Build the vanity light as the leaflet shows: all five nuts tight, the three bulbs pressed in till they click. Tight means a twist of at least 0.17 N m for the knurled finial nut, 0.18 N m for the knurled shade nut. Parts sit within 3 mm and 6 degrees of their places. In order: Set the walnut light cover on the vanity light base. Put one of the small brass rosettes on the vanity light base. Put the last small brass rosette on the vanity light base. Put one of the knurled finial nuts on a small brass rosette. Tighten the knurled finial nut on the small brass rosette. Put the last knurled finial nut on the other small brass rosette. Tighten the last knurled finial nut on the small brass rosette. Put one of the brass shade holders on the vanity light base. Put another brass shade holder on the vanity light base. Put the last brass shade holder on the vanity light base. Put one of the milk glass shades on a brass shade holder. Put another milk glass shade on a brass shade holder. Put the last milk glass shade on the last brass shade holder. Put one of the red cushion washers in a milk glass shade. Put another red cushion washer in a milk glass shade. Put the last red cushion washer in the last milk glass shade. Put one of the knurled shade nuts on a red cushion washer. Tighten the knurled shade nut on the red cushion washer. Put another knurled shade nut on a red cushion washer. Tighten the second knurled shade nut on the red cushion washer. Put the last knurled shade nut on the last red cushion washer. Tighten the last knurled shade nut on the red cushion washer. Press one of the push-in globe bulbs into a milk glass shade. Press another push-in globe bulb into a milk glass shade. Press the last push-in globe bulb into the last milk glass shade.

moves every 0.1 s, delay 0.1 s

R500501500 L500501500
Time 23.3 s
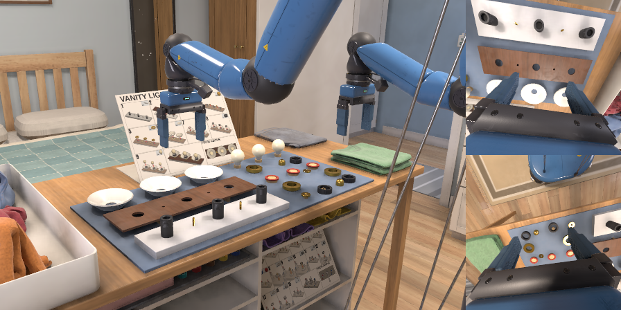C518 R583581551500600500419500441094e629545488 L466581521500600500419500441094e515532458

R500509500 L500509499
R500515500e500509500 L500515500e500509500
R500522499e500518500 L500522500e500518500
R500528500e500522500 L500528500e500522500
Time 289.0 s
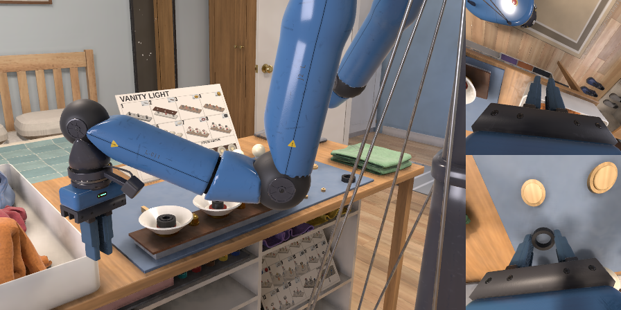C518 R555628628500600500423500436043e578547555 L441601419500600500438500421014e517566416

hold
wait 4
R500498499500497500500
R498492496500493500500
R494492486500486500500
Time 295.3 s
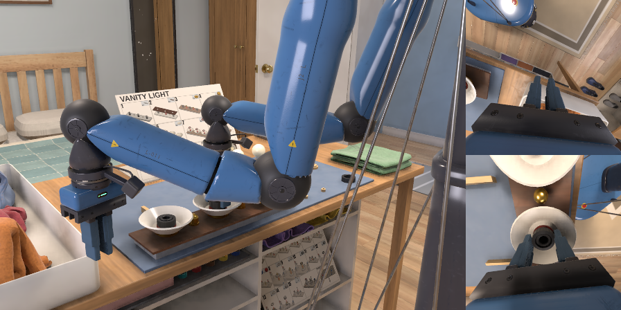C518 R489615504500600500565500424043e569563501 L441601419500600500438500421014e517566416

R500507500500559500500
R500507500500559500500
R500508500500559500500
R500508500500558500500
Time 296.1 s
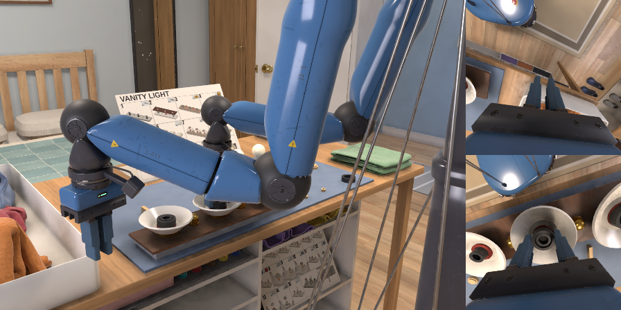C518 R489615504500600500417500445043e569563501 L441601419500600500438500421014e517566416

R500508500500558500500
R500508500500558500500
R500508500500558500500
R500508500500557500500
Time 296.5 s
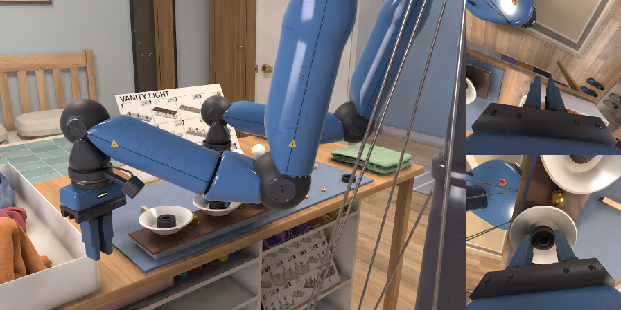C518 R489615504500600500409500541043e569563501 L441601419500600500438500421014e517566416

R500508500500552500500
R500508500500545500500
R500507500500532500500
R500507500500519500515
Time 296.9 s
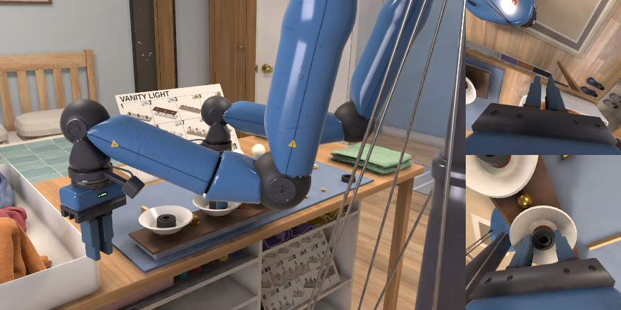C518 R489615504500600500466500594043e569563501 L441601419500600500438500421014e517566416

R500507500500509500507
hold
hold
hold
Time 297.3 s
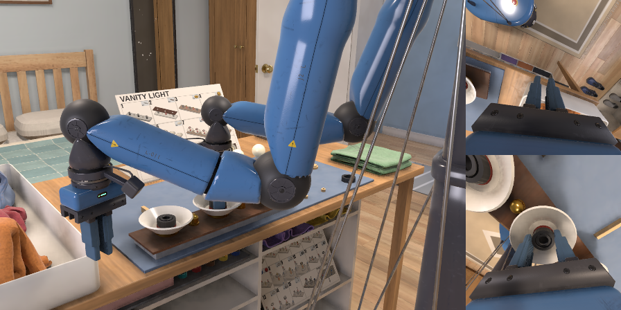C518 R489615504500600500483500599043e569563501 L441601419500600500438500421014e517566416

hold
R500506500
hold
hold
R500505500500476500500
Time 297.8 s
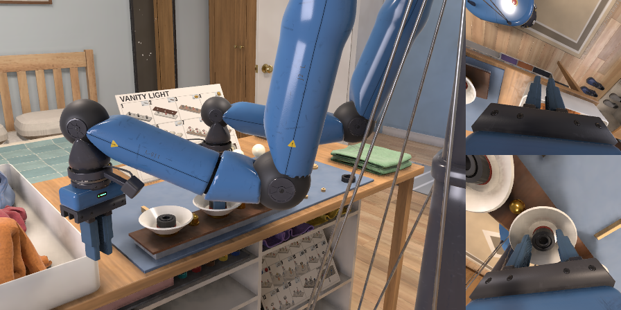C518 R489616504500600500483500598050e569563501 L441601419500600500438500421014e517566416

R500504500500451500500
R500505500500443500500
R500506500500443500500
R501506500500443500500
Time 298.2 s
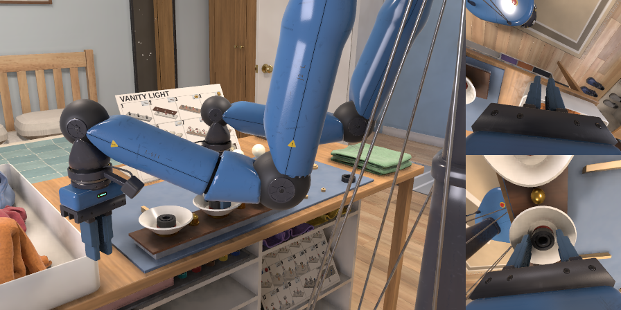C518 R489615504500600500423500564050e569563501 L441601419500600500438500421014e517566416

R501505500500443500500
R500505500500443500500
R500506500500443500500
R500506500500443500500
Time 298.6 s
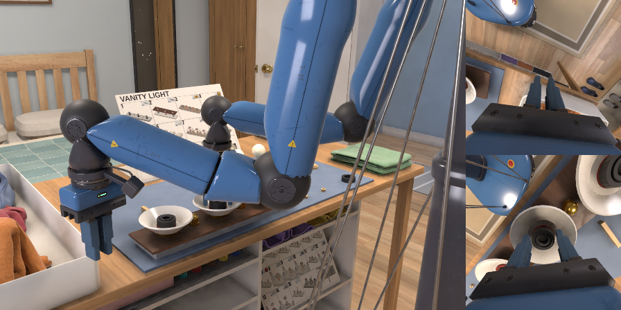C518 R489615504500600500402500481050e569563501 L441601419500600500438500421014e517566416

R500506500500442500500
R500506500500442500500
R500506500500443500500
R500506500500443500500
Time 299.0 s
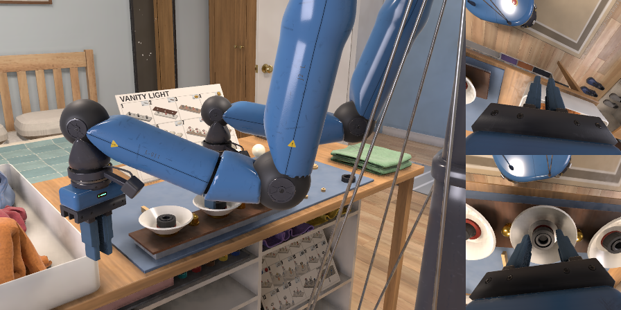C518 R489615504500600500453500412050e569563501 L441601419500600500438500421014e517566416

R500506500500443500500
R501506500501443500500
R501505500501443500500
R500505500500443500500
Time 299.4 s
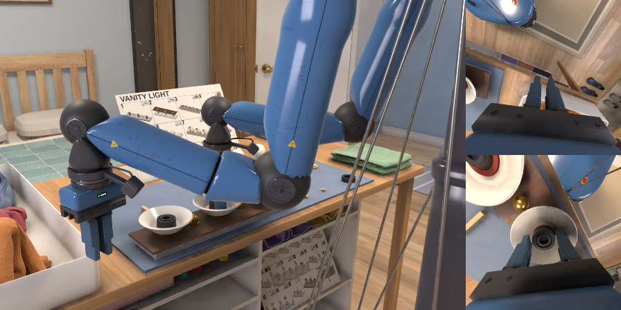C518 R489615504500600500538500408050e569563501 L441601419500600500438500421014e517566416

R500506500500443500500
R500506500500443500500
R500506500500442500500
R500506500500442500500
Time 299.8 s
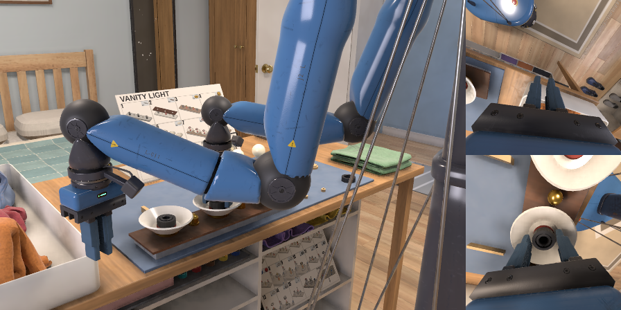C518 R489615504500600500596500471050e569563501 L441601419500600500438500421014e517566416

R500506500500443500500
R500505500500443500500
R500505500500443500500
R500506500500443500500
